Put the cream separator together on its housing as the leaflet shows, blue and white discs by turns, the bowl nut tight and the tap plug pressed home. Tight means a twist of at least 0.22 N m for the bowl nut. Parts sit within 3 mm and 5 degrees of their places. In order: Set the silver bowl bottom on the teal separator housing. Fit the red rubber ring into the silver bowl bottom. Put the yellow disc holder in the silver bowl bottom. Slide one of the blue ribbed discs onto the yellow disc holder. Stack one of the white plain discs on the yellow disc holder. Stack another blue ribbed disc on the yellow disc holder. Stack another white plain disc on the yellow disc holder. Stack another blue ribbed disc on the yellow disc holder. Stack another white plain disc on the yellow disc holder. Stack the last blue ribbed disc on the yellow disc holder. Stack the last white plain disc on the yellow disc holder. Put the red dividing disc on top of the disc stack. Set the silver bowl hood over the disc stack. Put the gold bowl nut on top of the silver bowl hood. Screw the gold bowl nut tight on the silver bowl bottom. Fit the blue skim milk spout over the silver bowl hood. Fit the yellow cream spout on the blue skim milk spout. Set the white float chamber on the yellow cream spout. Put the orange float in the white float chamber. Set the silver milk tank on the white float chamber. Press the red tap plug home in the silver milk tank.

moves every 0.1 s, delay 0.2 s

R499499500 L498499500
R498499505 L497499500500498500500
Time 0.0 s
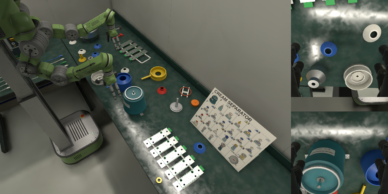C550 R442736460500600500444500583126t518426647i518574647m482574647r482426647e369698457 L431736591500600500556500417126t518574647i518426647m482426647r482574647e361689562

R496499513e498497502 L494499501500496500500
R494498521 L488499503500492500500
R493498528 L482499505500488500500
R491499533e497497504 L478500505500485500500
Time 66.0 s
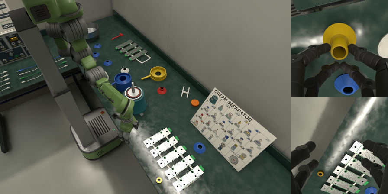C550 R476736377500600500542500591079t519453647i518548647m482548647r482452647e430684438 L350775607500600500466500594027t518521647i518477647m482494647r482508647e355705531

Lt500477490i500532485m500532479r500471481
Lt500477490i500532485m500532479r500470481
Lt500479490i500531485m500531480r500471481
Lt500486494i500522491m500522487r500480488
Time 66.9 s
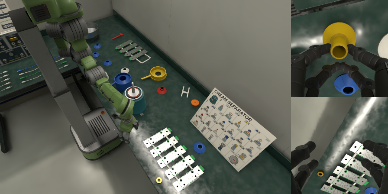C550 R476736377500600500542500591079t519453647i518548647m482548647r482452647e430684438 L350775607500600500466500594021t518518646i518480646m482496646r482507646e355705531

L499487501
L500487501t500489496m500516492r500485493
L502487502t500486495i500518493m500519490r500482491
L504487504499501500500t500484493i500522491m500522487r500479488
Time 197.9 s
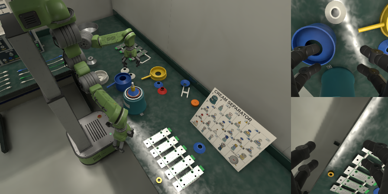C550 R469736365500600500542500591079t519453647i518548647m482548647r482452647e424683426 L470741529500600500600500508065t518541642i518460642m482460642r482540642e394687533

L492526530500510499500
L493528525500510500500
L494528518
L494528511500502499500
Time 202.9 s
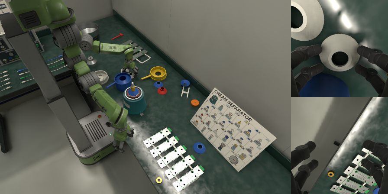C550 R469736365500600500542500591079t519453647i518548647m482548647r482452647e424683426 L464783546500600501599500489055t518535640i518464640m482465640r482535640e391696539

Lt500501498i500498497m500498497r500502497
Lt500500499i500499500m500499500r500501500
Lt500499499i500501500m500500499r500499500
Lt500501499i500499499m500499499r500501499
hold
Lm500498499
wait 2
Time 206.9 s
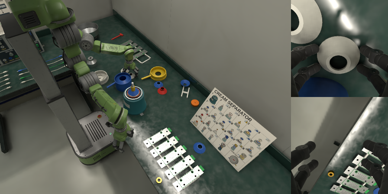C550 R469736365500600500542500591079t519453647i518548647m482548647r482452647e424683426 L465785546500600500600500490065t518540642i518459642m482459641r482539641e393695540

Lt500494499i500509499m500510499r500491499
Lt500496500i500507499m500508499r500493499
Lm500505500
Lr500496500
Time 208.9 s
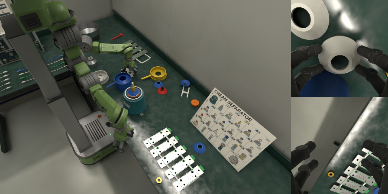C550 R469736365500600500542500591079t519453647i518548647m482548647r482452647e424684426 L463779546500600500600500494055t518535640i518465640m482464640r482536640e389699540

Re500497500 L477491509500493500500
L472496510500494501500e474514501
L473493512500494500500
L471496512500494501500
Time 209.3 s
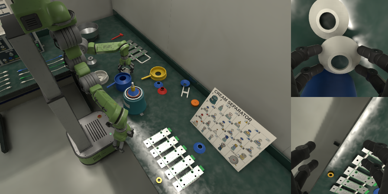C550 R469736365500600500542500591079t519453647i518548647m482548647r482452647e424684426 L455775549500600500600500503055t518535640i518465640m482464640r482536640e380704540

L474495512500493501500
L474496512500493501500
L474496512500494501500
L474496512500494500500
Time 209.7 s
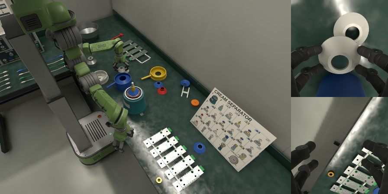C550 R469736365500600500542500591079t519453647i518548647m482548647r482452647e424684426 L444773554500600500599500513055t518535640i518465640m482464640r482536640e370707540

L473496512500494500500
L473495512500493500500
L472494511500493501500
L473494511500494501500e481504496
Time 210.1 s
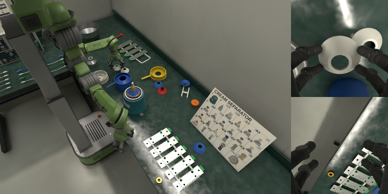C550 R469736365500600500542500591079t519453647i518548647m482548647r482452647e424684426 L434771559500600500598500521055t518535640i518465640m482464640r482536640e360708539

Re500497500 L473494511500494501500
L473495511501494501500e481503494
L473495512501493500500
L472497511500493500500
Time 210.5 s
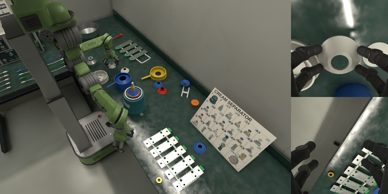C550 R469736365500600500542500591079t519453647i518548647m482548647r482452647e424684426 L423768563500600499595500531055t518535640i518465640m482464640r482536640e352709537

L473494511500494500500
L473495512500494501500
L473495512500493501500
L473496512500493501500
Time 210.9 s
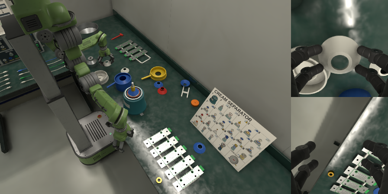C550 R469736365500600500542500591079t519453647i518548647m482548647r482452647e424684426 L412767568501600500592500539055t518535640i518465640m482464640r482536640e344709534

L473496512500494501500
L474495512500494500500
L474495512501494500500
L474496511501493501500
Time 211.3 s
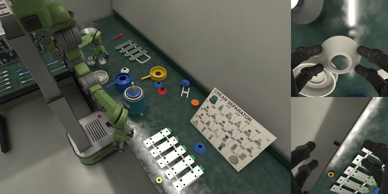C550 R469736365500600500542500591079t519453647i518548647m482548647r482452647e424684426 L401765573500600499588500548055t518535640i518465640m482464640r482536640e338708530

L475496512500494501500
L477497511500496501500
L479497510
L480499509
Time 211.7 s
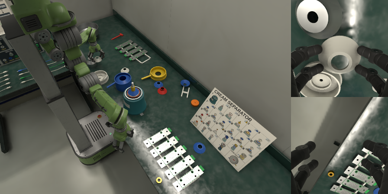C550 R469736365500600500542500591079t519453647i518548647m482548647r482452647e424684426 L390763577500600500583500555055t518535640i518465640m482464640r482536640e336707525

L480501508
L481501508500500500500
L481499508
L481499508
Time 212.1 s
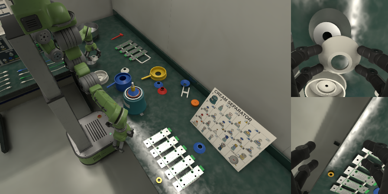C550 R469736365500600500542500591079t519453647i518548647m482548647r482452647e424684426 L382763580500600500583500556055t518535640i518465640m482464640r482536640e335706521

L481499507e503502493
Re500497500 L485502506
L490506504
L496508502
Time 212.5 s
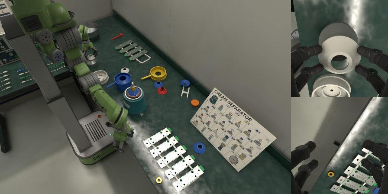C550 R469736365500600500542500591079t519453647i518548647m482548647r482452647e424684426 L375762583500600500583500556055t518535640i518465640m482464640r482536640e337706518

L498509500
L500508501
L500508501
L500506501
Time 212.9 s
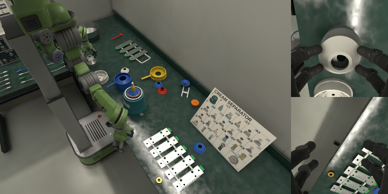C550 R469736365500600500542500591079t519453647i518548647m482548647r482452647e424683426 L373765584500600500583500556055t518535640i518465640m482464640r482536640e337706517

hold
hold
hold
L499501500
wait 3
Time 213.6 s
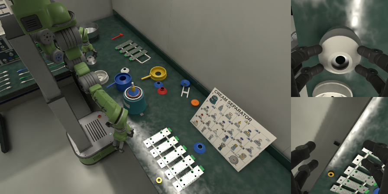C550 R469736365500600500542500591079t519453647i518548647m482548647r482452647e424683426 L374767584500600500583500556055t518535640i518465640m482465640r482536640e337706517

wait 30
Li500505500
hold
hold
hold
hold
hold
hold
hold
hold
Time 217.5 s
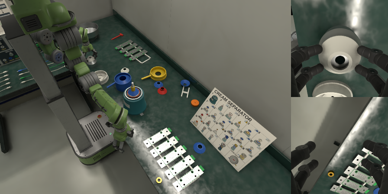C550 R469736365500600500542500591079t519453647i518548647m482548647r482452647e424683426 L373767584500600500583500556055t518535640i518465640m482465640r482536640e337706517

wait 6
Re500496500 L499496500e500493499
L499491500
L499489501m500506498
L501489501
L507490501
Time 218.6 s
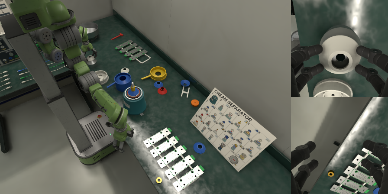C550 R469736365500600500542500591079t519453647i518548647m482548647r482452647e424682426 L373765584500600500583500556053t518534639i518465641m482465640r482536640e337704517

L513493501i500505499
L520496500
L526498499r500493499
L529499499
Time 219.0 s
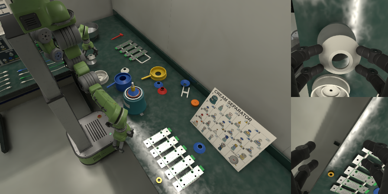C550 R469736365500600500542500591079t519453647i518548647m482548647r482452647e424682426 L377761584499600500583500556052t518533639i518465641m482465639r482536640e337704519

L529499499500500499500
L528499500
L528499500
L529498499
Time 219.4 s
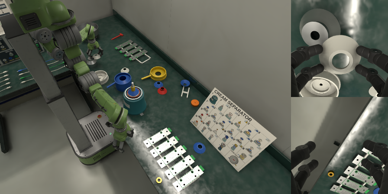C550 R469736365500600500542500591079t519453647i518548647m482548647r482452647e424682426 L389761583499600500583500556052t518533639i518465641m482465639r482536640e338706525

L528497499
L528498499
L528499499
L528499498
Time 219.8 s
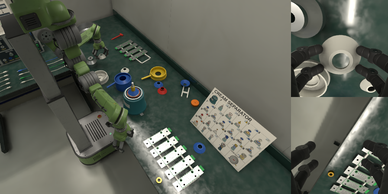C550 R469736365500600500542500591079t519453647i518548647m482548647r482452647e424682426 L401760583499600500583500556052t518533639i518465641m482465639r482536640e343707532

L528498498m500505500
L528498498
L529497498
L529497498t500499499i500505497m500505498r500494497
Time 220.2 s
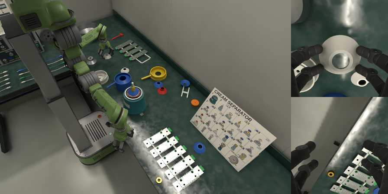C550 R469736365500600500542500591079t519453647i518548647m482548647r482452647e424682426 L414760582499600500583500556052t518533639i518465641m482465640r482536640e350707538

L529498497
L528499496t500505499i500493498m500494498r500507498
L528498494t500503499i500494500m500495500r500506500
L527498492t500504499i500493499m500494499r500507500
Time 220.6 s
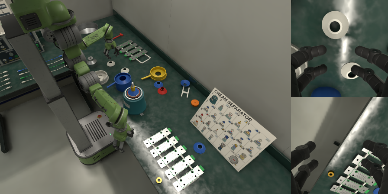C550 R469736365500600500542500591079t519453647i518548647m482548647r482452647e424682426 L426759581499600500583500556044t518532638i518472638m482471638r482529637e359706543

L526498490i500497499
L524498488r500502499
L523497486
L522497484m500499500
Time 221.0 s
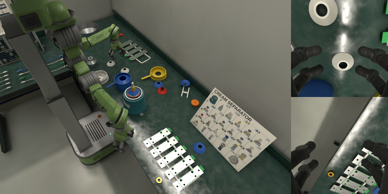C550 R469736365500600500542500591079t519453647i518548647m482548647r482452647e424682426 L438759577499600500583500556056t518536637i518464637m482465637r482536637e368705545

L522497482
L521497481
L521497481
L520496481
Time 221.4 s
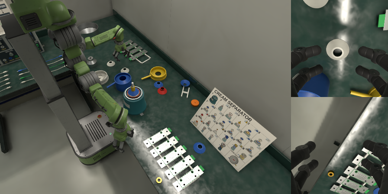C550 R469736365500600500542500591079t519453647i518548647m482548647r482452647e424682426 L448758570500600500583500556057t518537637i518464637m482464637r482536636e375703546

L520495481
L520496480
L520497480
L520496481
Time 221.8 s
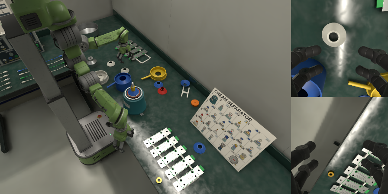C550 R469736365500600500542500591079t519453647i518548647m482548647r482452647e424682426 L457757562500600500583500556057t518537637i518464637m482464637r482536636e381701544

L520496482
L521496482
L521496481
L521497481
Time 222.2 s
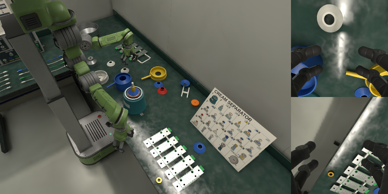C550 R469736365500600500542500591079t519453647i518548647m482548647r482452647e424682427 L466755554500600500583500556057t518537637i518464637m482464637r482536636e389698543

L521497480
L521497481
L519497481
L516497483
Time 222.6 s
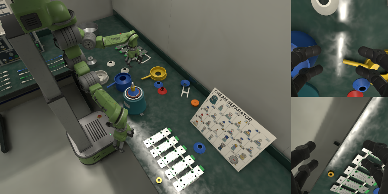C550 R469736365500600500542500591079t519453647i518548647m482548647r482452647e424682427 L475755546499600500583500556057t518537637i518464637m482464637r482536636e398693540

L512497487
L507498493
hold
hold
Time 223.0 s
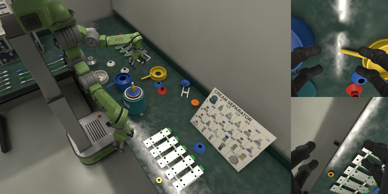C550 R469736365500600500542500591079t519453647i518548647m482548647r482452647e424682427 L482754540500600500583500556057t518537637i518464637m482464637r482536636e405688538

hold
hold
Re501495500 L491499505500499500500t500502503i500497504m500497504r500503504e494498502
L483500511t500508510i500493510m500492510r500508511
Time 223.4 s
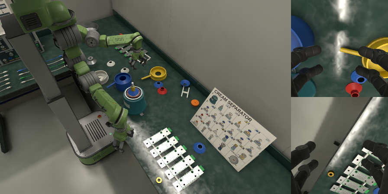C550 R469736365500600500542500591079t519453647i518548647m482548647r482452647e423682427 L482754540500600500583500556057t518537637i518464637m482464637r482536636e405688538

L473499518500499500500t500511508i500487509m500488508r500513509
L465500523500499500500t500514505i500484505m500485505r500515505
L460498527500498500500t500514501i500486501m500486501r500513501
L459499527500498500500i500491500r500509500
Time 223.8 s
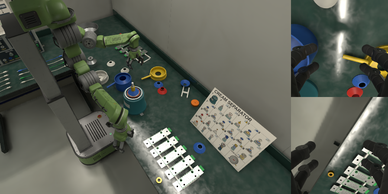C550 R469736365500600500542500591079t519453647i518548647m482548647r482452647e423681427 L475754545500600500582500557078t518546646i518453646m482453646r482548646e399690539

L459500527500498500500t500505500m500495500
L459502528500498501500
L459501528500498501500
L460500528501498501500
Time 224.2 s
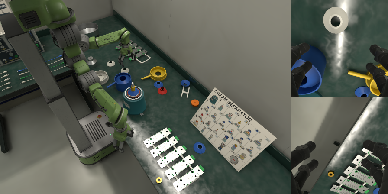C550 R469736365500600500542500591079t519453647i518548647m482548647r482452647e423681427 L458754556501600500580499560101t518559647i518442646m482441646r482558647e384698542

L460501527500498501500
L459502527500498501500
L457502525
L455502522501498501500
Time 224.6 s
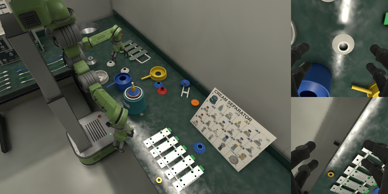C550 R469736365500600500542500591079t519453647i518548647m482548647r482452647e424681427 L442754567501600500579500562101t518559647i518441646m482441646r482559646e371702543

L456502518
L458502514500498500500
L460503512500498500500
L460504511500497501500
